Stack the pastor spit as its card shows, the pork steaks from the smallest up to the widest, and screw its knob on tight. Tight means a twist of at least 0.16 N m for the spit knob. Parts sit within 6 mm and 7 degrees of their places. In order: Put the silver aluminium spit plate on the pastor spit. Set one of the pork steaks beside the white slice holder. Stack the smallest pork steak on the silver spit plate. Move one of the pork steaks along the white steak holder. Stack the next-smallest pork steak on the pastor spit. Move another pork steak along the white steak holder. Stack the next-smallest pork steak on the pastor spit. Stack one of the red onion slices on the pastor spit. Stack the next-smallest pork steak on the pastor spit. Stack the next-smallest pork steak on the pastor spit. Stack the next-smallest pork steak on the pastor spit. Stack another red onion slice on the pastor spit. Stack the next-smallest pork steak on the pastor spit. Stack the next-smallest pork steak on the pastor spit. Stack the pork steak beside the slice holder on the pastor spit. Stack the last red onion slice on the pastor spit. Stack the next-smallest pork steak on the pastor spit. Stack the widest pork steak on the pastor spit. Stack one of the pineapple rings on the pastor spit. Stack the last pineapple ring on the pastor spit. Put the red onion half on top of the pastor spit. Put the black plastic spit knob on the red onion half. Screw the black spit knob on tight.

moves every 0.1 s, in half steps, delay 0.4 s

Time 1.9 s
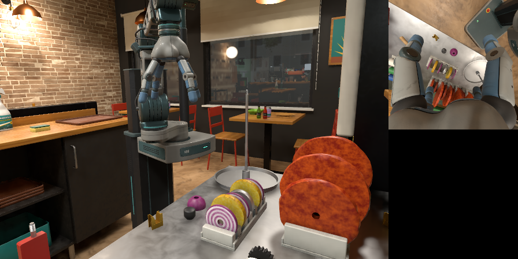C511 R483510435500600500576500565160t500407658i593500658m500593658r407500658e460460501

hold
B500500498
B500500493
B500500485
B500500477
B500500469
B500500463
R497500501 B500500457
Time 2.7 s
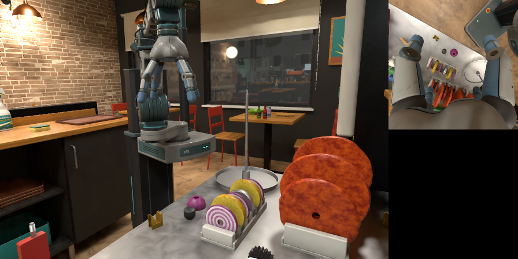C511 R481510434500600500577500564160t500407658i593500658m500593658r407500658e459460501

B500500451
B500500444
B500500439
B500500435
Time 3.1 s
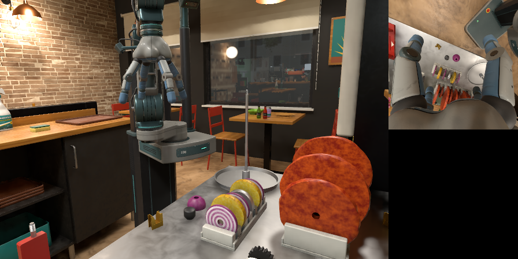C511 R469510433500600500583500556160t500407658i593500658m500593658r407500658e454460502

B500500431
B500500426
R498500500 B500500423
B500500420
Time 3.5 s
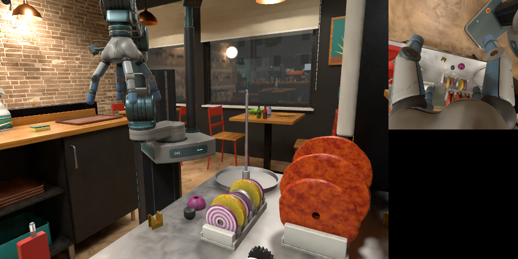C511 R447510434500600500591500541160t500407658i593500658m500593658r407500658e445460504

B500500418
B500500417
B500500416
B500500416
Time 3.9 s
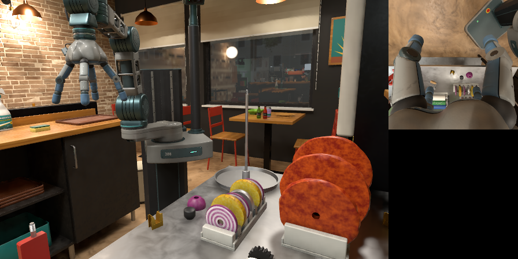C511 R419510441500600500598500519160t500407658i593500658m500593658r407500658e433460510

B500500416
B500500418
B500500420
B500500423
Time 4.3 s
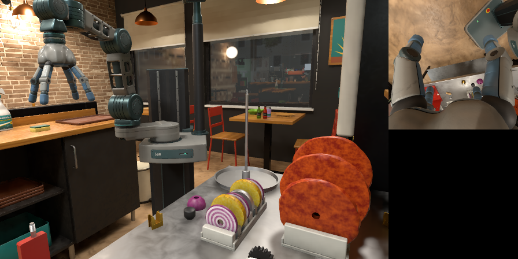C511 R391510456500600500600500494160t500407658i593500658m500593658r407500658e422460519

B500500426
B500500430
B500500435
B500500440
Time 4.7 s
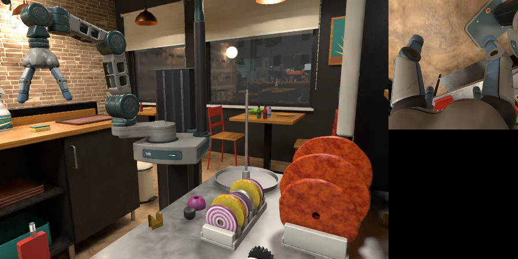C511 R368510477500600500595500469160t500407658i593500658m500593658r407500658e414460530

B500500445
R502500499 B500500451
B500500457
B500500464
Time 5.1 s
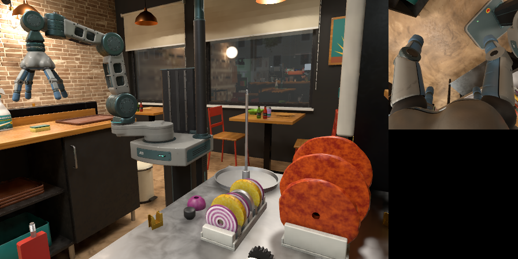C511 R353510499500600500587500450160t500407658i593500658m500593658r407500658e409460542

B500500471
B500500478
R500500497 B500500485
B500500493
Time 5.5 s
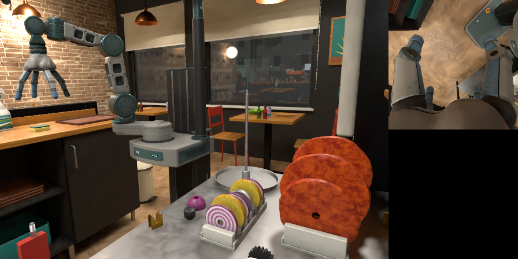C511 R346510515500600500579500438160t500407658i593500658m500593658r407500658e407460550

B504500499
B515500501
B529500501
R497502494 B542500500
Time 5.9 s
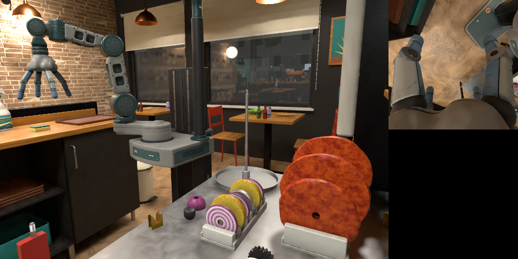C511 R344510522500600500575500434160t500407658i593500658m500593658r407500658e406460554

B552500500
B557500501
B558500501
B556500500
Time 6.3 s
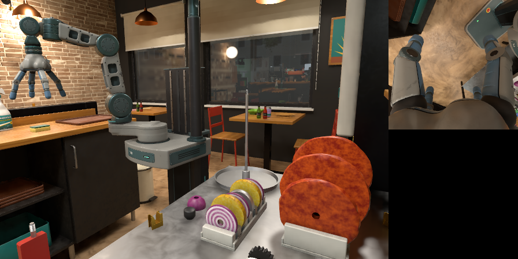C511 R338510516500600500575500434160t500407658i593500658m500593658r407500658e402460550

B549500500
B538500500
B525500500
B511500501
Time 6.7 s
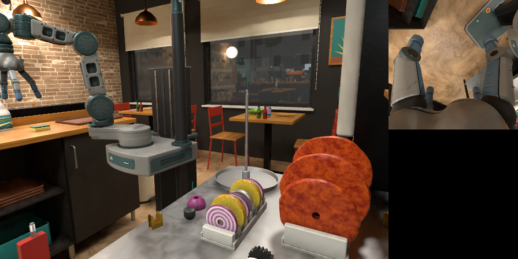C511 R322510497500600500575500434160t500407658i593500658m500593658r407500658e386460532

B502500505
B499500513
B499500523
B500500533
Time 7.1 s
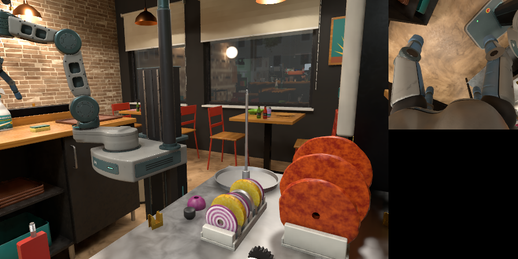C511 R312510486500600500575500434160t500407658i593500658m500593658r407500658e375460519

B500500541
R501500499 B500500549
B500500556
R500500497 B500500562
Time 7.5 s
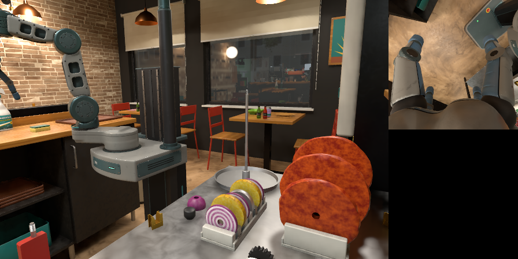C511 R314510480500600500578500437160t500407658i593500658m500593658r407500658e375460516

B500500568
B500500573
B500500576
B500500579
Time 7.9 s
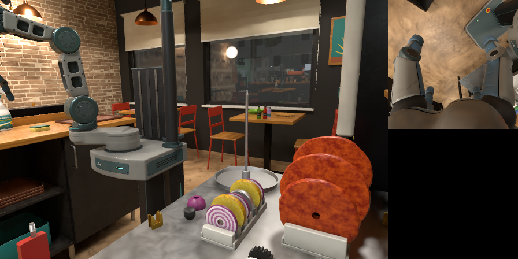C511 R322510462500600500587500450160t500407658i593500658m500593658r407500658e376460508

B500500581
B500500581
B500500580
B500500579
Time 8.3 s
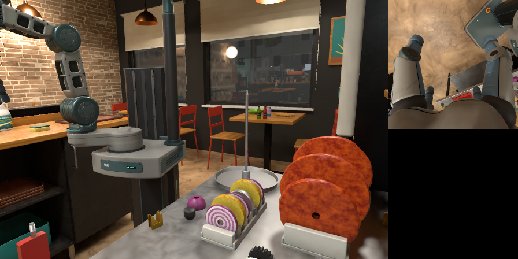C511 R338510439500600500596500471160t500407658i593500658m500593658r407500658e381460496

B500500576
B500500572
B500500566
B500500560
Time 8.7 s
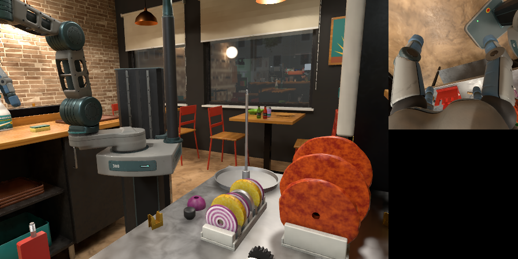C511 R361510419500600500600500495160t500407658i593500658m500593658r407500658e389460485

B500500553
B500500546
B500500538
B500500529
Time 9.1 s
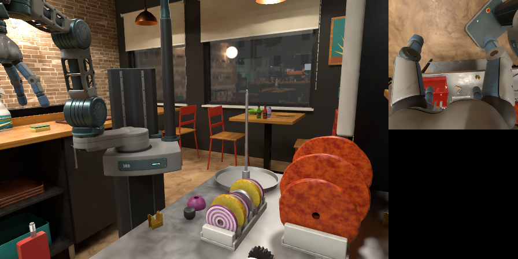C511 R385510406500600500599500516160t500407658i593500658m500593658r407500658e398460476

R498500502 B500500519
B500500510
hold
hold
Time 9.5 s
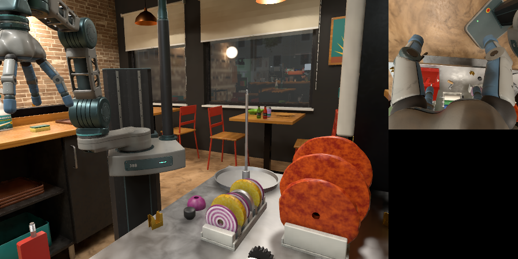C511 R401510401500600500596500529160t500407658i593500658m500593658r407500658e405460472

hold
B500500500 E508498
E532493
E564486
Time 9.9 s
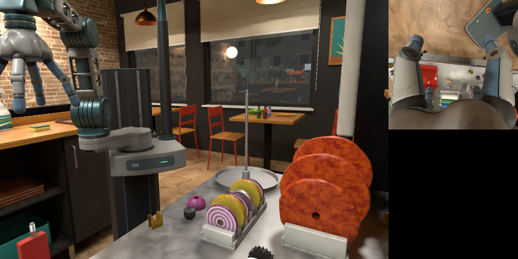C511 R404510400500600500595500532160t500407658i593500658m500593658r407500658e407460471

E591481
E601479
E590481
E561487
hold
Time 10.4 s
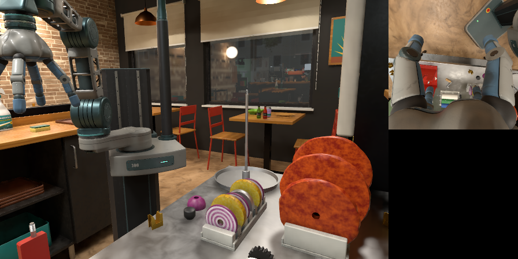C511 R404510400500600500595500532160t500407658i593500658m500593658r407500658e407460471

hold
hold
hold
hold
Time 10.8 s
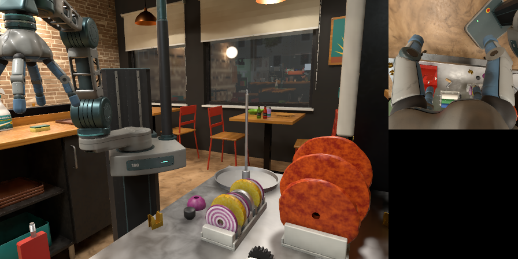C511 R404510400500600500595500532160t500407658i593500658m500593658r407500658e407460471

hold
R525518503497504500500t500503500i497500500m500497500r503500500
R554536502494510500500t500512500i488500500m500488500r512500500
R583552503493518499500t500512500
R600562503494526497500t500511499i489500499m500489499r511500499
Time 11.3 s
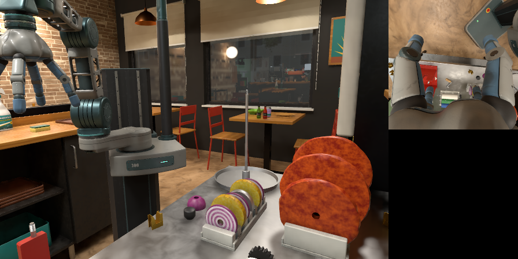C511 R404510400500600500595500532160t500407658i593500658m500593658r407500658e407460471

R612566506494532494500t500511499i490500499m500490499r510500499
R616564507494538492500t500512500i489500500m500489500r511500500
R617560509497546489500t500513500i488500500m500488500r512500500
R619556510500552486500t500513500i488500500m500488500r512500500
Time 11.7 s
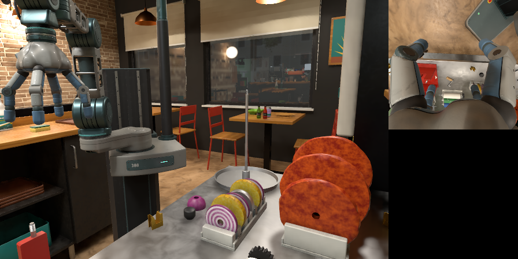C511 R416518401500600496597501522145t500419658i582500658m500582658r418500658e409459474

R619550510503558480500t500512500i488500500m500488500r512500500
R618542512505560477500t500512500i488500500m500488500r512500500
R613534513508562477500t500512500i488500500m500488500r512500500e521500473
R610528516511562477500t500512500i488500500m500488500r512500500
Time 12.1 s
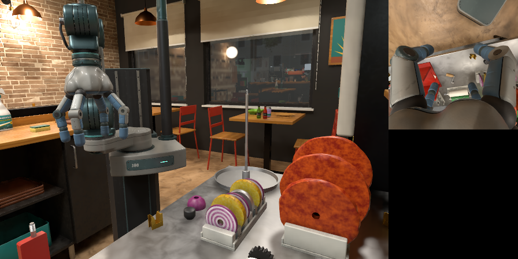C511 R440532403504600493600496492117t500434657i569500658m500569658r431500658e413459475

R611524519512560476500t500512500i488500500m500488500r512500500
R615524520514560477500t500512500i488500500m500488500r512500500
R620524523514558477500t500512500i488500500m500488500r512500500
R625524524515556479500t500511500i488500500m500488500r512500500
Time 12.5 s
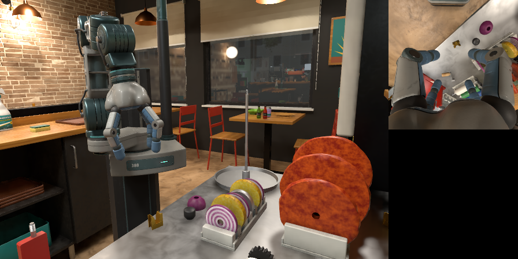C511 R465540405514599493585484450087t500449657i555500658m500555658r445500658e419459471

R626528526515550481500t500505500i488500500m500488500r512500500
R626532526514542483500t500501500i499500500m500499500r501500500
R618536523511532486500t500509497i487500496m500487496r513500496
R602538519508524489500t500502500i496500500m500496500r504500500
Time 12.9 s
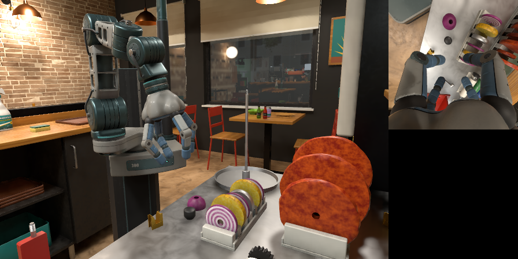C511 R489545410526596494554480418058t500464657i541500658m500541658r459500658e426459466

R569540509504516493500t500510496i482500493m500482493r518500493
R540538500t500497501i501500501m500501501r499500501
R514522497i503500502
R503508497
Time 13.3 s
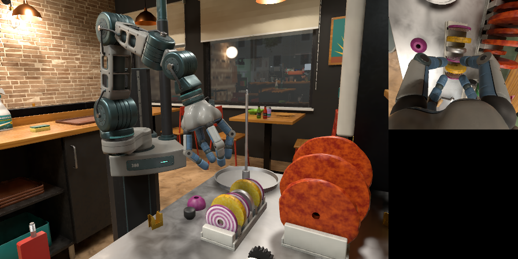C511 R514552416534594495527485405039t500472656i531500656m500530656r470500656e440460460

R500500500t500498501
hold
Rr499500501
R500506500t500502499i495500498m500497499r503500499
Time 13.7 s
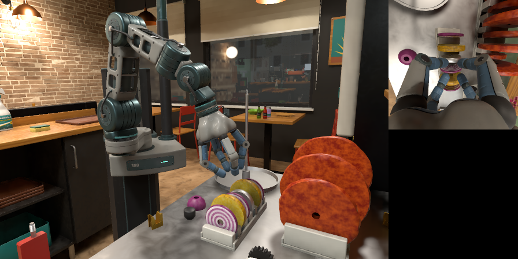C511 R522559416535593494522486403038t500471657i528500657m500528656r472500656e448462456

R500516506t500512495i480500491m500482492r519500492
R500526508500502500500t500504499i493500498m500494498r507500498
R502528510t500513495i481500491m500481491r520500491
R503532506t500498501i503500502m500502502r498500502
R507540499t500509496i488500494m500487494r513500494
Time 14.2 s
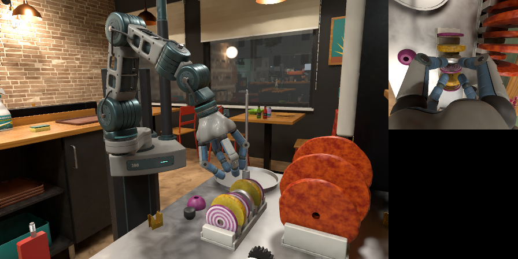C511 R522560416536593494522485404038t500471657i527500657m500528656r472500657e448462456

R511542494t500492505i514500507m500513507r487500507
R513542493t500493504i513500506m500512506
R510536493t500492504r486500506
R508530494
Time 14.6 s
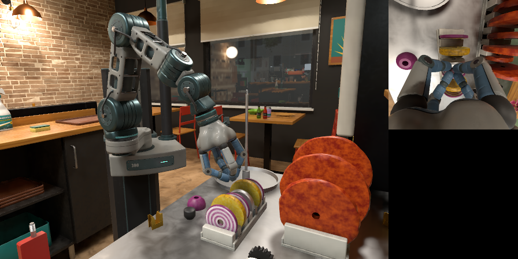C511 R522566418536593494521485403016t500480654i514500652m500515652r486500652e451462455

R507520496
hold
R500504500i502500500
hold
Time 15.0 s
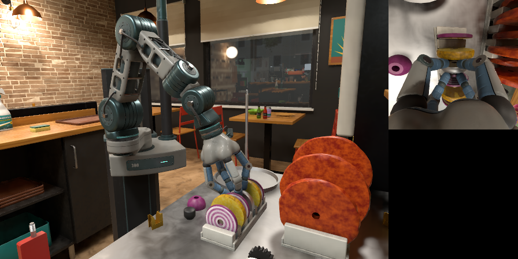C511 R525574416535593494521485403032t500474657i525500657m500525657r475500657e457465451

hold
Rt500504500i497500501m500496500r505500500
hold
Rt500505500i496500500m500496500r505500500
Rt500505498i493500497m500493497r508500497
R497488503t500516491i475500486m500475486r525500486
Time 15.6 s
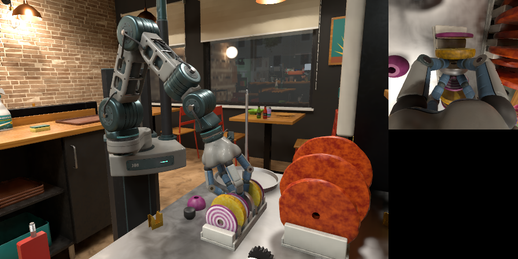C511 R525576416536593493521485403032t500474657i525500657m500525657r474500657e459466450

R492462506t500526483i461500472m500461472r539500471
R493428501499498493500t500529481i458500468m500458468r543500467
R497402489498496484500t500527483
R498386484507494470500r541500468
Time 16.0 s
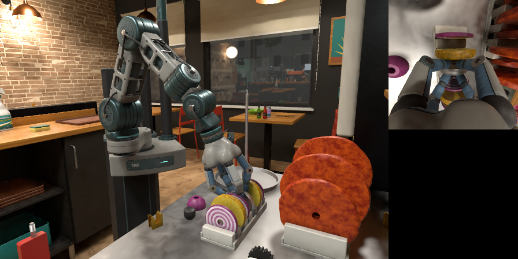C511 R525576416536593493521485403025t500478657i522500657m500522657r478500658e459466450

R499376493517492455500
R493380516529492445500
R489394543539494443500
R485410567548494446500
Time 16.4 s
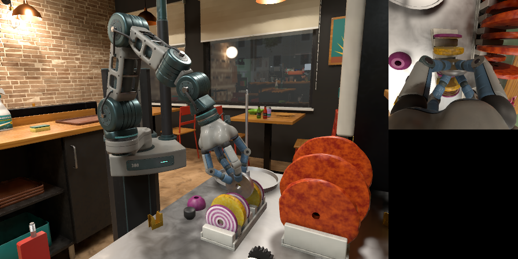C511 R525560415543590494521483404021t500480655i520500656m500520656r480500656e451462454

R482422584553494449500
R481430596556496451500
R483434606560496456500
R484438608558498461500e480510483
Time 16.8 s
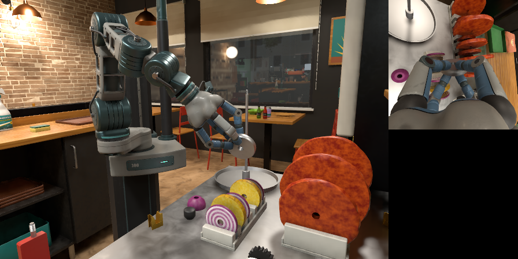C511 R524537421572568514522497402020t500480655i519500656m500520656r480500656e436461455

R488446598553500468500e482512490
R489456582544500476500e487512496
R494466564534500483500e489512503
R496472552528500488500e482514513
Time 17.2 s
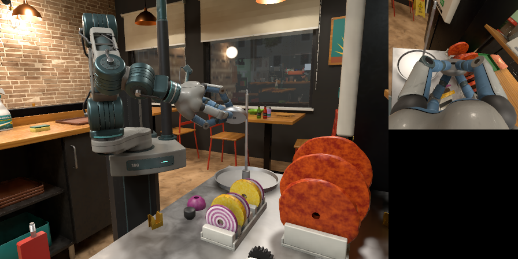C511 R521522442588532536528528408020t500481655i519500656m500520656r480500656e430462452

R498472554527502490500e476522527
R501466562528504491500
R516450578533508498500
R536440580534512505500e466478598
